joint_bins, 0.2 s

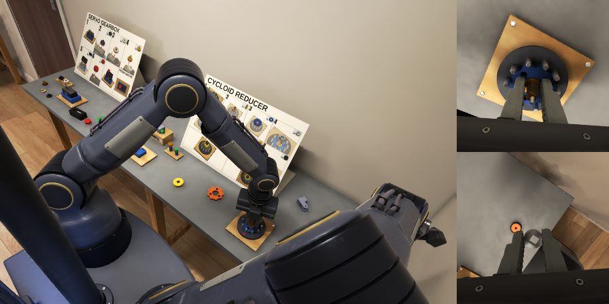R joints 16 11 3 106 -32 54 48, 423 -373 213, 12 -12 -99, -72 -69 0, 21. L joints -42 62 -11 90 -10 41 73, 431 -71 37, 0 0 -100, 48 -88 0, 18. Torso joints 531. Base. Camera -13 -326 809, 54 47 -70, 71 -70 8

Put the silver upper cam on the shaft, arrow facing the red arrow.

127 128 128 129 127 128 130 0 128 127 128 129 128 128 128 42 128 128 128 128
